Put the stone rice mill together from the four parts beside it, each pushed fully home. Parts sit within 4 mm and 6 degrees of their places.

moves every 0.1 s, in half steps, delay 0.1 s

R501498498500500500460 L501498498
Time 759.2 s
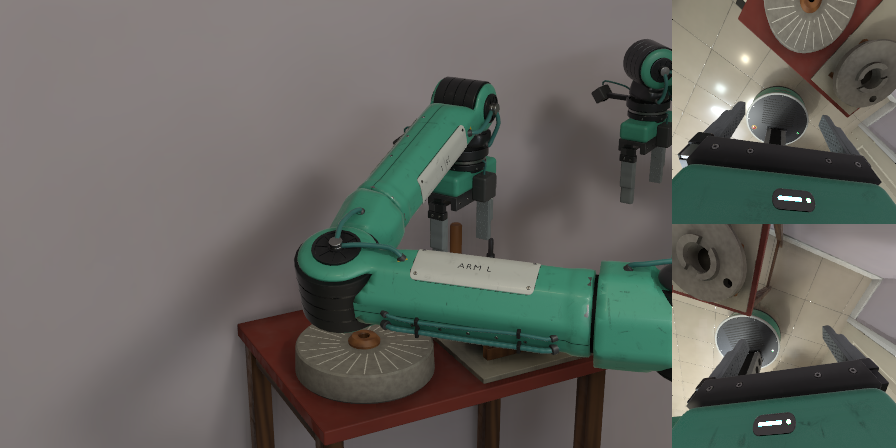C522 R622666694500600500560500580110e705650704 L539660622500600500560500580110e497633544

R495500502502500501460 L500498496502504501500
R484506506501502503460e491496505 L499498491503512503500e496488490
R469514517503504503470e484492506 L498500484508522508500e494468474
R453522528504504506500e474496511 L499498478511532511500e490452461
R436532538508504508500e461502514 L496498472514542513500e490462450
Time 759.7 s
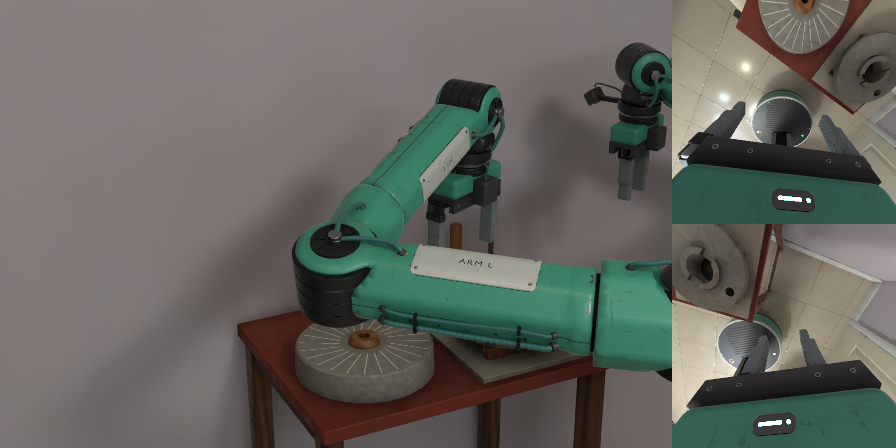C522 R617668697498600501561500579046e704649705 L539660620496600504569500572110e496630542

R424536546509506510500e448520515 L496500472516548513500e489490448
R418534550509508510500e438530513 L496498472519552512500
R419536548509508510500 L499496471520552510500
R421540549509506510500 L500496470521552507500
R422542552509506510500 L500496470522552505500
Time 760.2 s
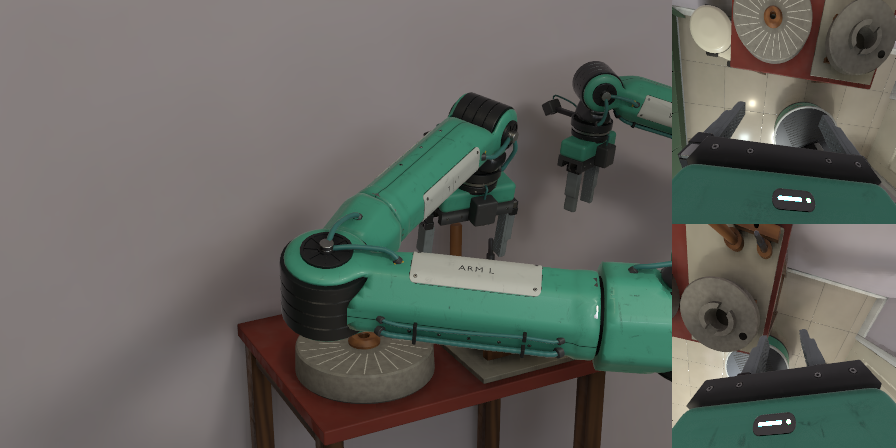C522 R597678710491599508566500575046e691654708 L538659613491597523594500534110e493627527

R419542553509508510500 L500496474522548505500
R419540553511508509500 L503496477518542503500
R419540553511506509500 L503498482513532501500
R422540552509506510500 L503498488509520499500
R430538547510506508500 L503498493507512499500
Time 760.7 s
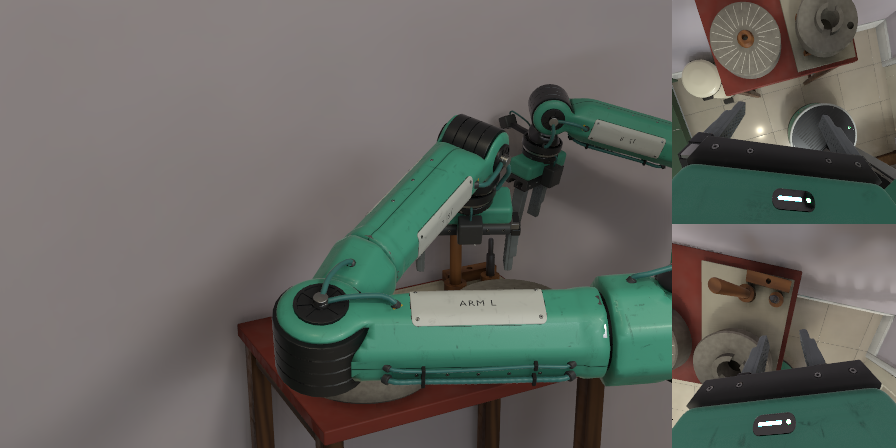C522 R575690725484597516571500571046e675662709 L538659608501592540600501497110e492634510

R445530538508504508500 L502498494503508499500
R461524525506504507500
R479518515
R491514507 L501498498502500501500
R498508499
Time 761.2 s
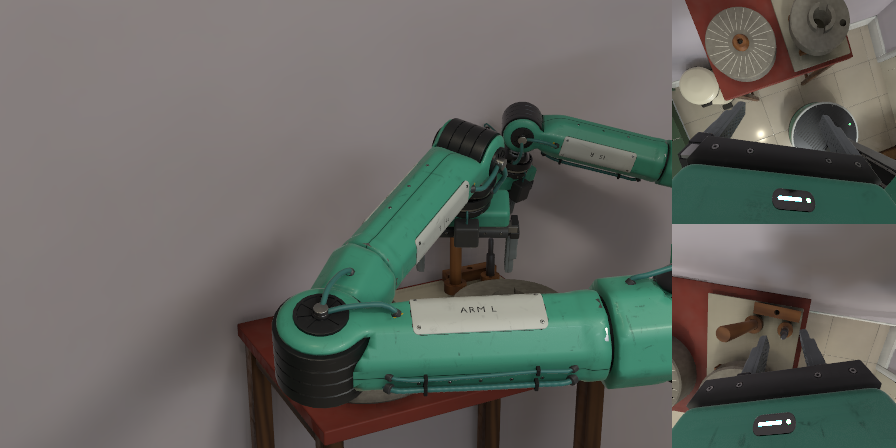C522 R564697733480596521573500568046e665666708 L538659607503591542600500492110e492635507

R502504496
hold
hold
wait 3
R502496496 L503496497
R502494496
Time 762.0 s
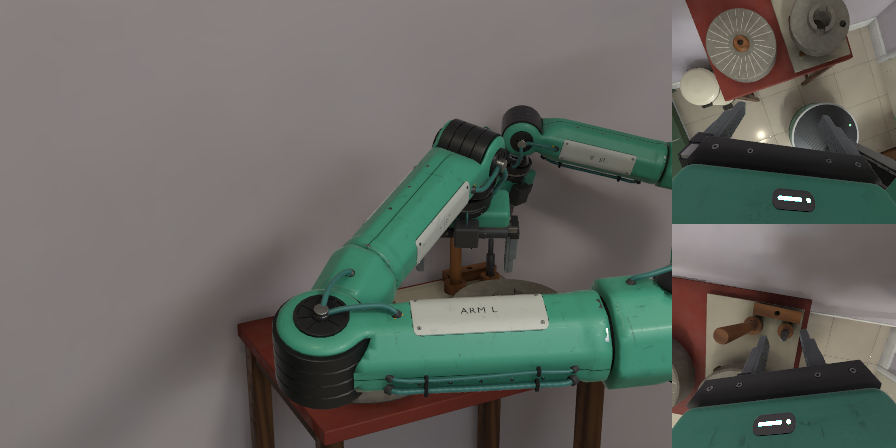C522 R564699733480596521573500568046e665666708 L538659607503590542600500492110e492635507

L502498496
hold
hold
R499510497
R499522497
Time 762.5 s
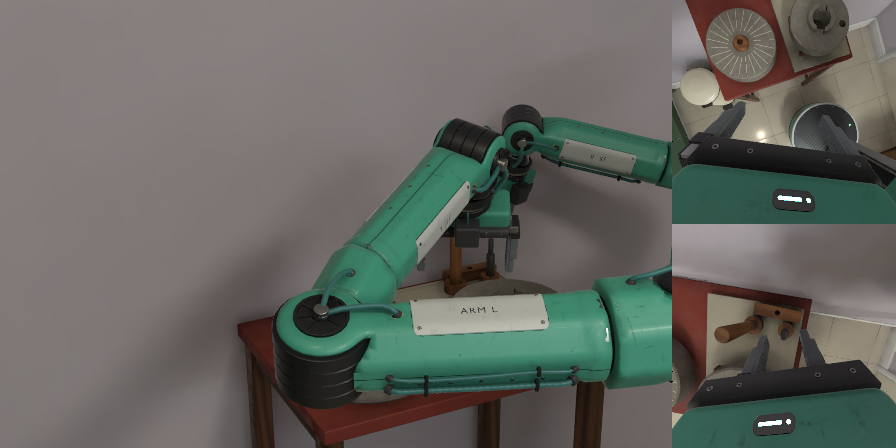C522 R564698733480596521573500568046e665666708 L538659607503590542600500492110e492635507

R497540497
R496550498
R499548497
R501536498
R503526497
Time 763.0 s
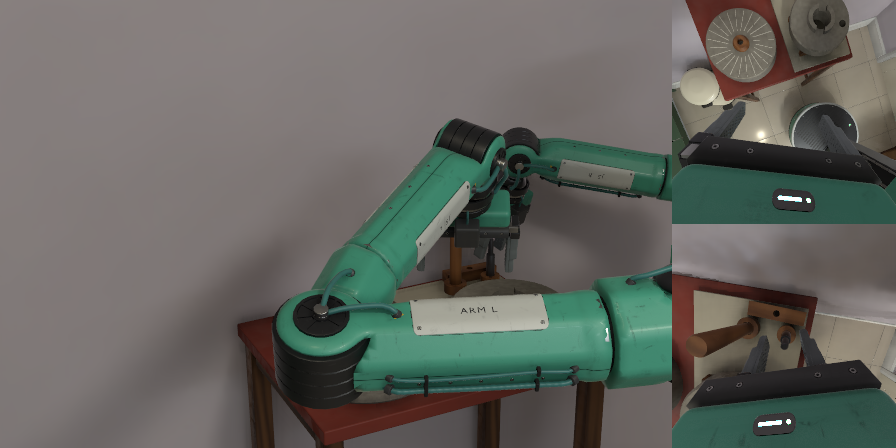C522 R563710733480596521573500568046e665670707 L538659607503590542600500492110e492635507

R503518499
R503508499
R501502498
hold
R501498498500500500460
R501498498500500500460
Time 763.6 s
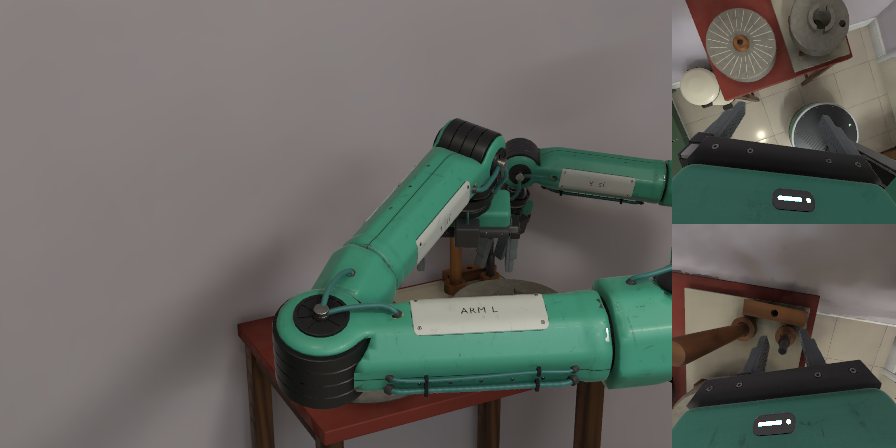C522 R563713733480596521573500568046e666671706 L538659607503590542600500492110e492635507

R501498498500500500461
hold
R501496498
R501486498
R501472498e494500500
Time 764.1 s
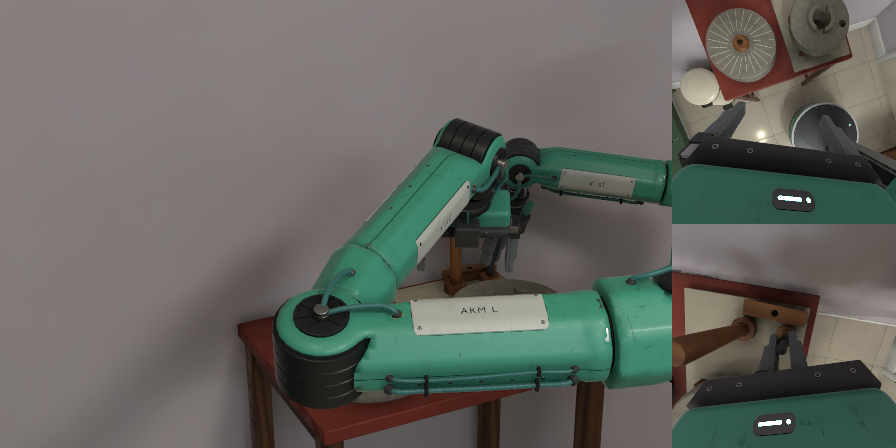C522 R563713733480596521573500568015e666671706 L538659607503590542600500492110e492635507

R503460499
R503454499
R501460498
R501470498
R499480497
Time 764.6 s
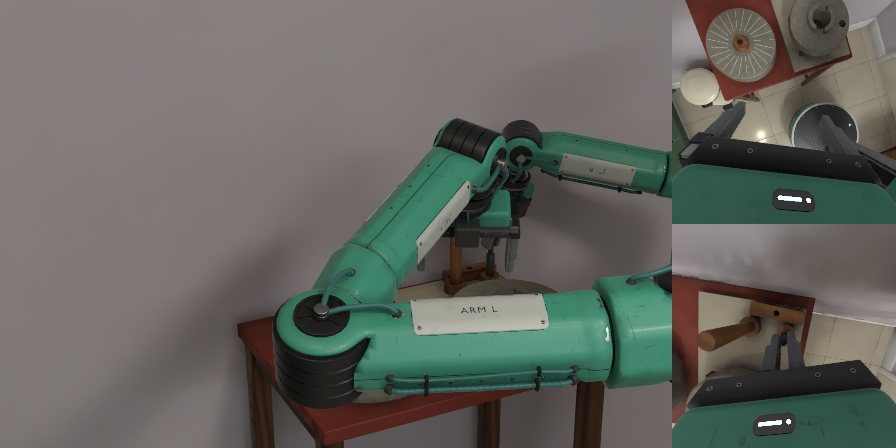C522 R564705733480596521573500568009e665669707 L538659607503590542600500492110e492635507

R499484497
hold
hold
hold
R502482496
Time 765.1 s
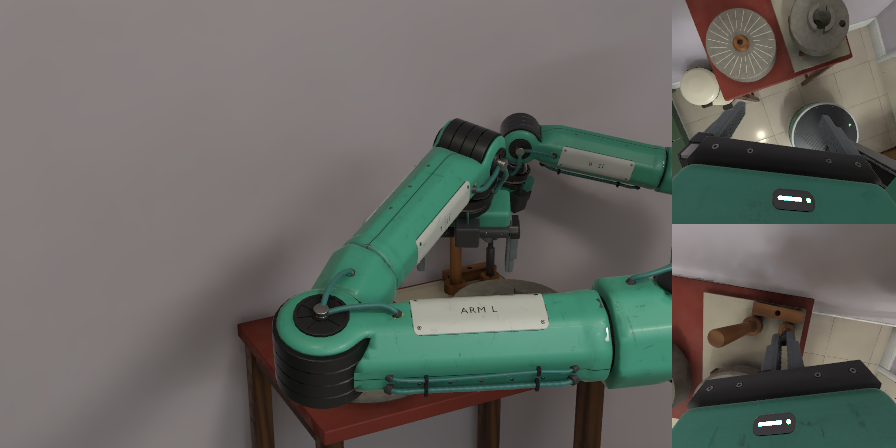C522 R563702733480596521573500568009e664668707 L538659607503590542600500492110e492635507

R499464493
R491440485
R481428473
R462432451
R446444432
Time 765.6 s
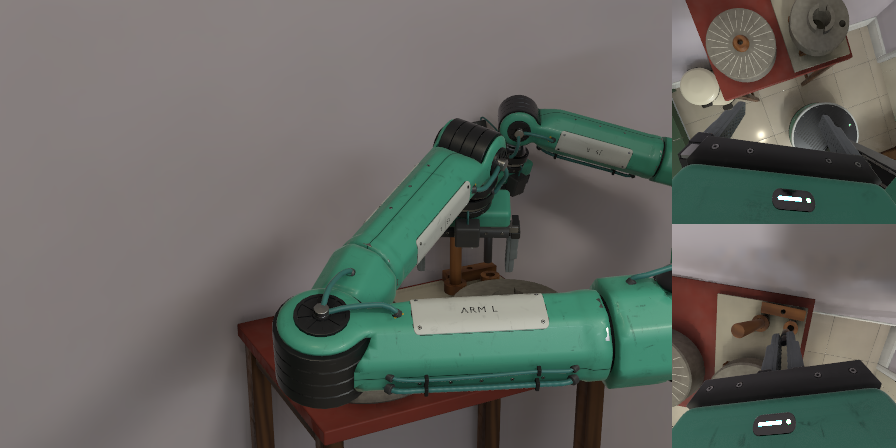C522 R561691730480596521573500568009e661664709 L538659607503591542600500492110e492635507

R436464419e420502488
R432482415e416510482
R431492412e416510478
R431494410e418506474
R432494409e421490476
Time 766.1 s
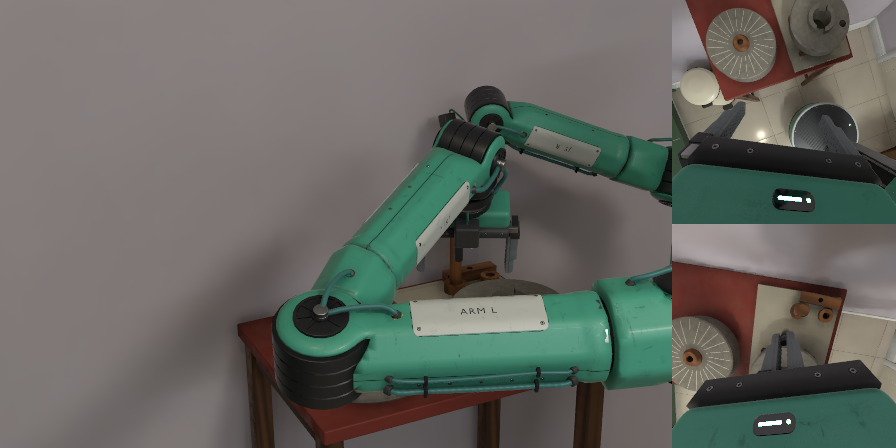C522 R544683709480596521573500568009e642664705 L538659607503591542600500492110e492635507

R431496410e423478476
R432496413
R432498413
R432498415
R430498414
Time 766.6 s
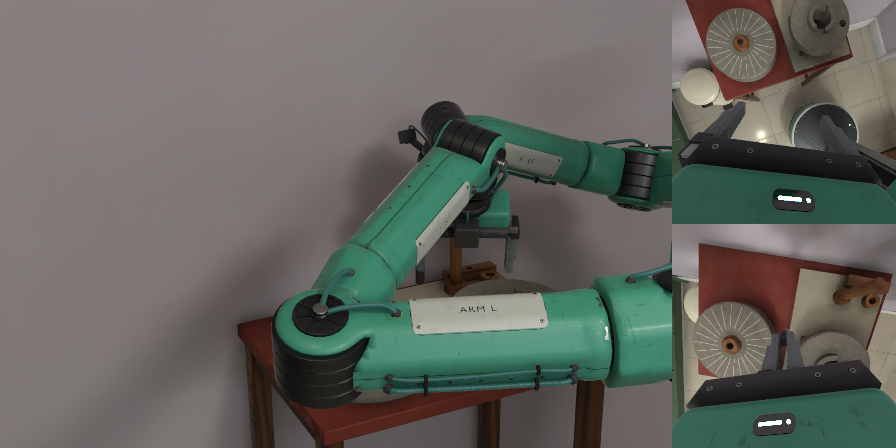C522 R526683686480596521573500568009e621661698 L538659607503590542600500492110e492635507

R430502414e417500444
R432506413e422502439
R441512423e436502445
R453516437e450502453
R474524463
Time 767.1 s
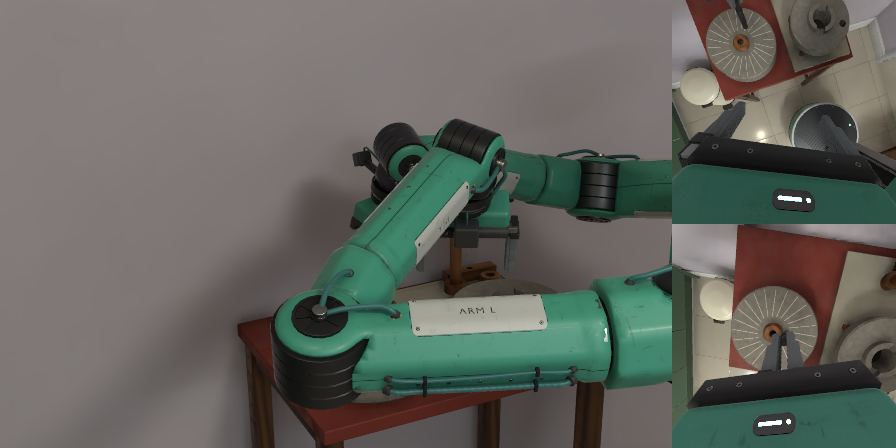C522 R507685663480596521573500568009e600660683 L538659606503590543600500492110e492635507

R488524482
R500518496
R503510499
hold
hold
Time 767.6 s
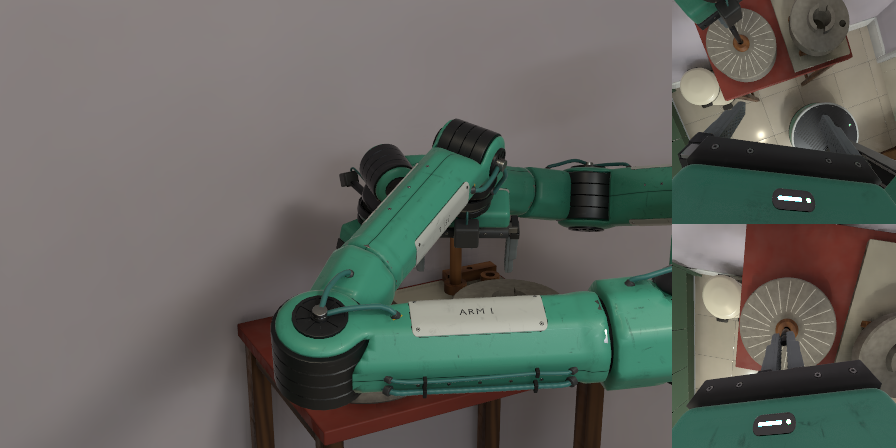C522 R503691658480596521573500568009e597662679 L538659607503590543600500492110e492635507

R503498499
hold
hold
hold
R504498502
hold
R504498502
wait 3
R504500502
R503502503
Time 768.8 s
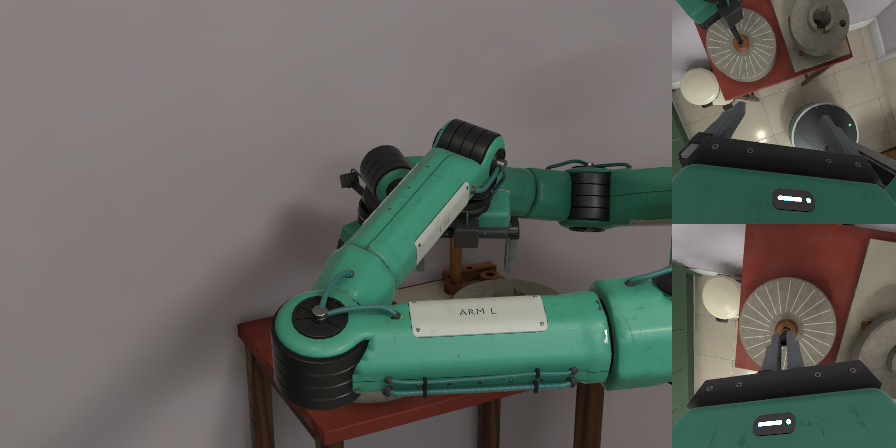C522 R503691658480596521573500568009e597662680 L538659606503590543600500492110e492635507

R503504503
R504506502
R502508501
R502508501
R503508499
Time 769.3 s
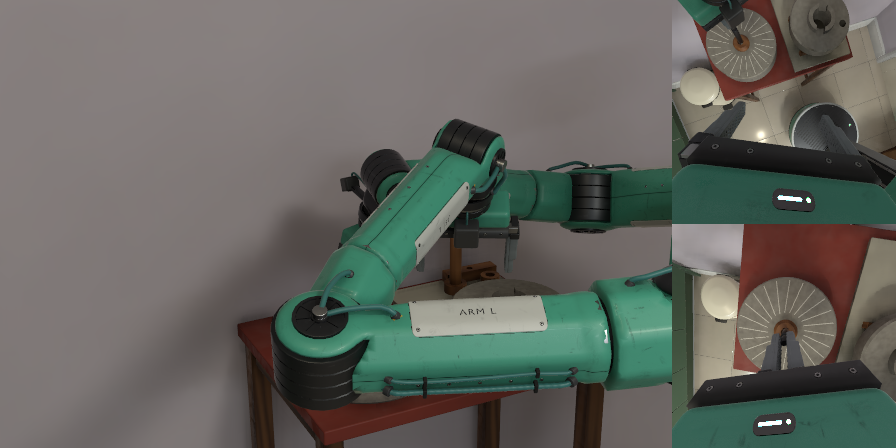C522 R503693659480596521573500568009e598663680 L538659606503590543600500492110e492635507

R504510502
R504508502
R504508500
R504508500
R502508501
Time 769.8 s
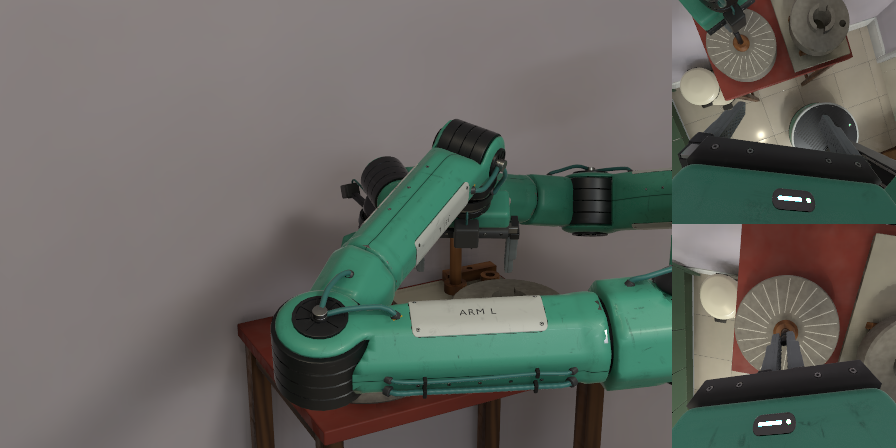C522 R503696659480596521573501568009e598665680 L538659606503590543600500492110e492635507

R502508501
R503508499
R502508501
R504508502502500501500
R504508502
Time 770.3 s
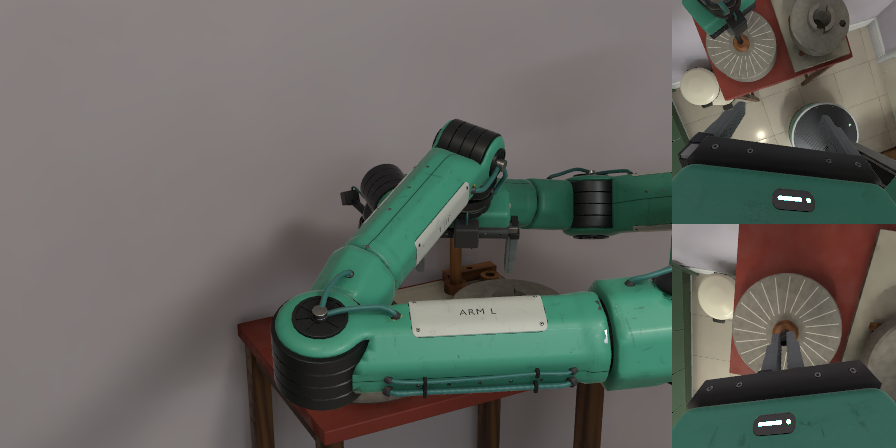C522 R503699659480596521573500568009e599666680 L538659606503590543600500492110e492635507

R504508502
R504508502
R504508502
R504508502
R503510503
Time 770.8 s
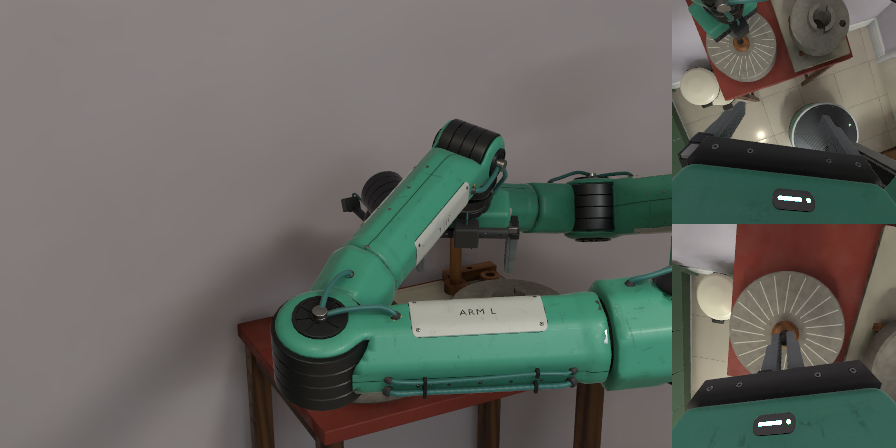C522 R503701659479596521573500568009e599667680 L538659606503590543600500492110e492635507

R501514503
R502498501500500500500
hold
hold
hold
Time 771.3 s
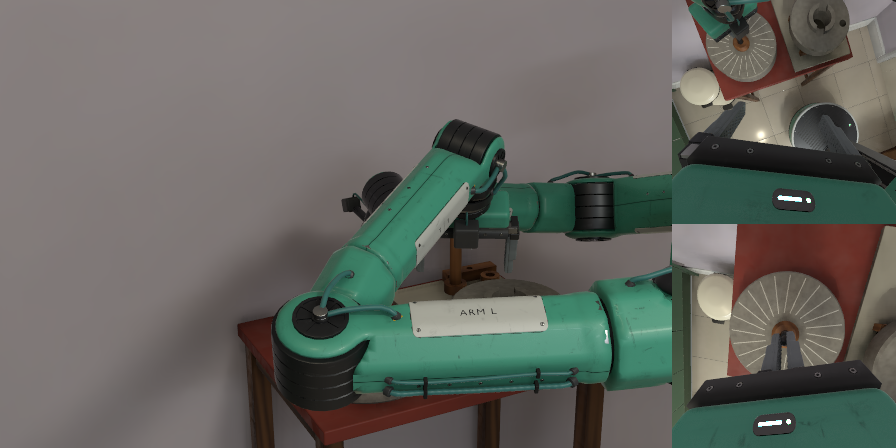C522 R503701659479596521573501569009e599667680 L538659607503590542600500492110e492636507

hold
hold
R504500502501500498529
hold
hold
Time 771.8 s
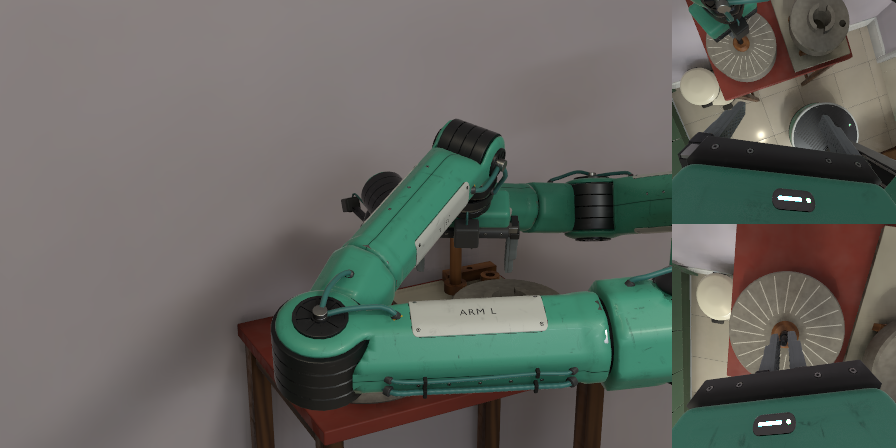C522 R503702659480596521573500568024e599667680 L538659606503590543600500492110e492635507

R502496501
R502494501 L504500502
R501482498 L509506510
R503466499 L515516521
R508442506498504499500 L523532538
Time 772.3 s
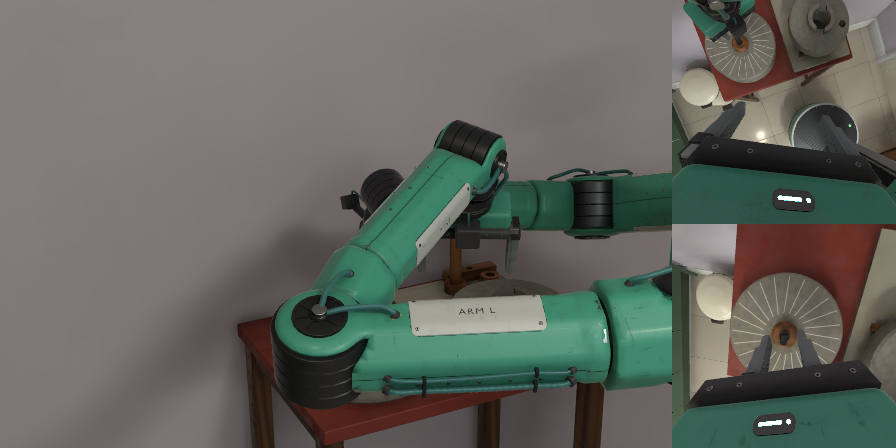C522 R503699659480596522573500568038e599666680 L539660608503590543600500492110e492636508

R521430517495508496540 L532544553
R548450540489516491540 L538556564
R575482560482526486540e547470552 L543562572
R589508568477530484540e566460569 L545566578
R591516567476532485524e575472564 L544564575
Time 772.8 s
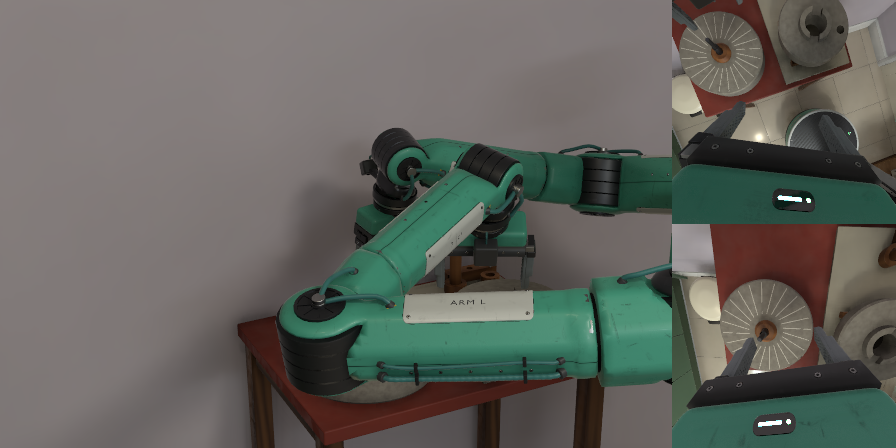C522 R514689668490598514582500557097e603659687 L548674624503591542600500492110e493642525

R597520565475532487500e580488558 L544566575
R597520563475532487500e587494552 L544566577
R591524562474532489500e582508541 L542566574
R587526561472532490500 L536562569
R585524560471532492500 L529556560
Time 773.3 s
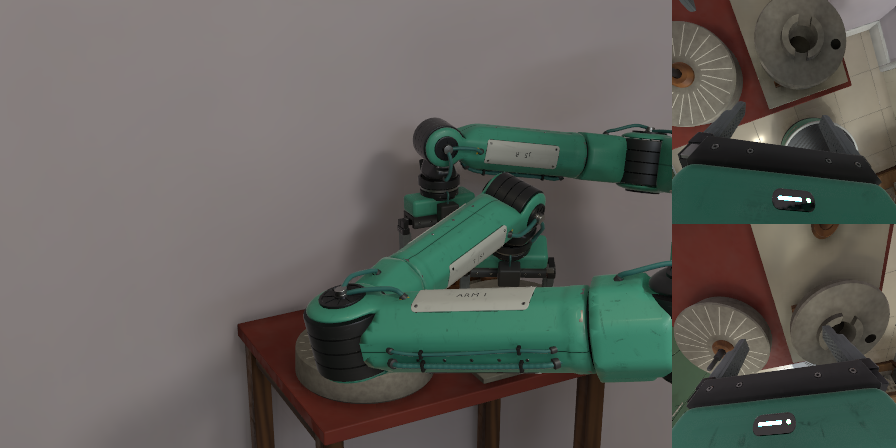C522 R539695686502600492595501530110e626655702 L559692644503591542600500492110e499652547

R587518561473532493500 L523548549
R585516560474530495500 L515534530
R582516558473530497500 L509522515
R573514554475528498500 L505516504
R557512546481522499500 L502510501
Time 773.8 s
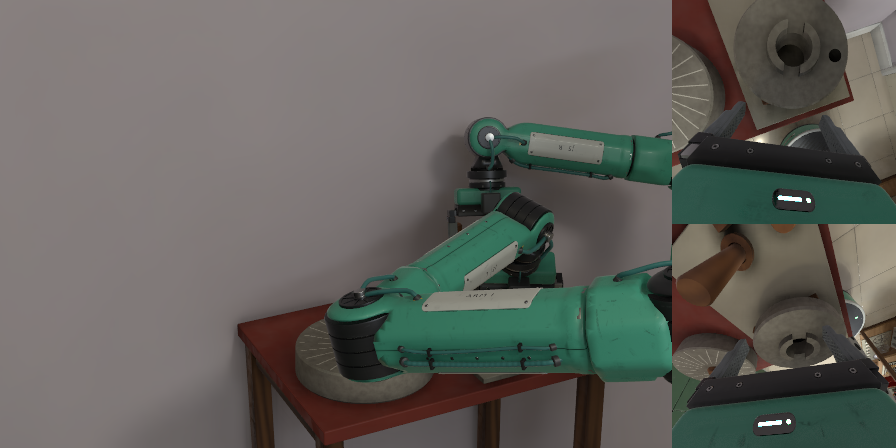C522 R561700702500594466600501502110e651660709 L564703654503591542600501492110e505658558

R539514532487516499500
R522516516494508500500 L499500497
R511514505496504500500
R503508499
R501502498
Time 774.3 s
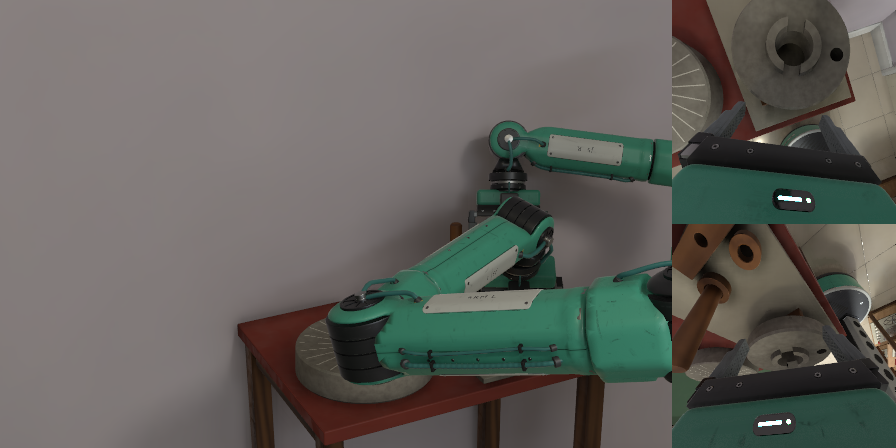C522 R569705708496590457600500491110e661662709 L563704655503591542600500492110e505659558

hold
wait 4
R498496495
hold
hold
R499498497
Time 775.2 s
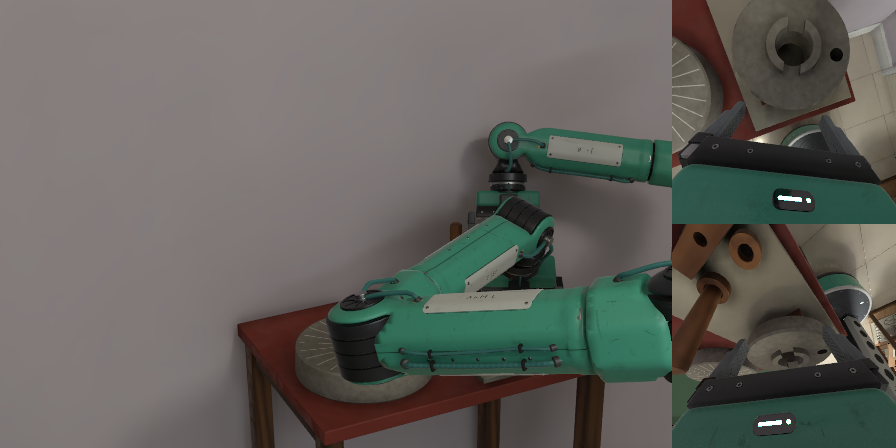C522 R568705708496590457600500491110e661662709 L563704655503591542600500492110e505659558

hold
hold
R500508496 L500510500
R499520493 L500526500
R498530488 L501538503
R499534487 L500542504
